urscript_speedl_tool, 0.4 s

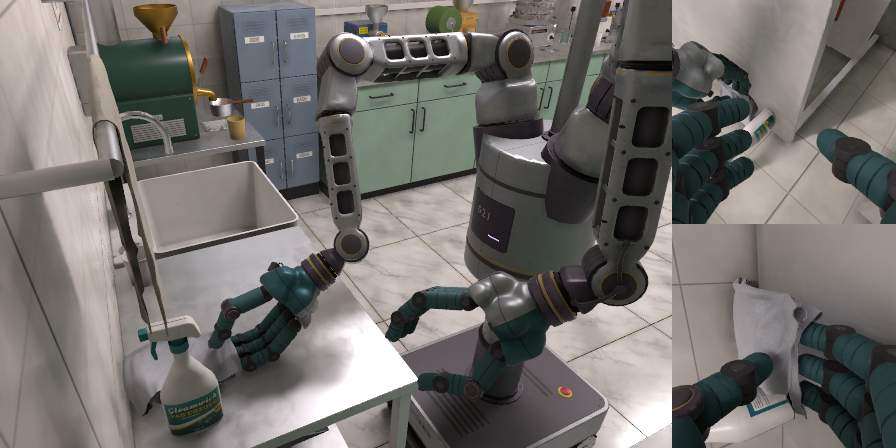R -240 771 764, -79 50 -37, 45 87 22, 23, tips 0 -27 232, 37 24 234, 0 24 234, -37 24 235. L 148 657 629, -77 63 14, 39 63 -67, 70, tips 0 51 232, 37 -48 235, 0 -48 235, -37 -48 234. Camera 1695, 0 52 86, 100 0 0

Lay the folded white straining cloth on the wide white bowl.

speedl(in_tool([-0.001, -0.009, 0.003, -0.03, 0.00, -0.01]), a=5) # right
rq_move(209) # right
set_thumb([0.000, -0.011, 0.000]) # right
set_index([0.000, 0.016, 0.000]) # right
set_middle([0.000, 0.014, 0.000]) # right
set_ring([0.000, 0.013, 0.000]) # right
speedl(in_tool([0.000, 0.000, 0.000, 0.00, 0.00, 0.00]), a=5) # left
rq_move(166) # left
set_thumb([0.000, 0.000, 0.000]) # left
set_index([0.000, 0.000, 0.000]) # left
set_middle([0.000, 0.000, 0.000]) # left
set_ring([0.000, 0.000, 0.000]) # left
